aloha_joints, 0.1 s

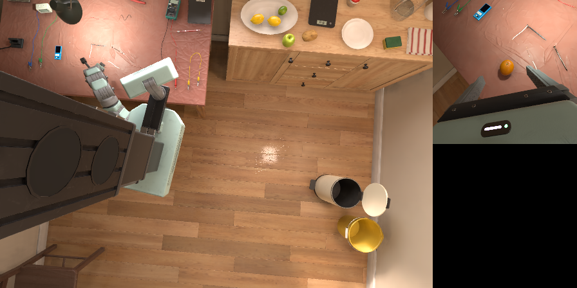R joints -49 12 -30 26 -54 -34 -26, 373 586 850, 22 48 -85, 91 -42 0, 110. Torso joints 236. Base. Camera 49 -254 2251, 5 2 -100, 24 -97 0
[-0.856, 0.202, -0.527, 0.460, -0.940, -0.601, -0.450, 1.00, 0.236, 0.000, 0.000, 0.000]

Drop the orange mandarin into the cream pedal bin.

[-0.748, 0.222, -0.524, 0.407, -0.877, -0.609, -0.355, 1.00, 0.236, 0.000, 0.000, 0.000]
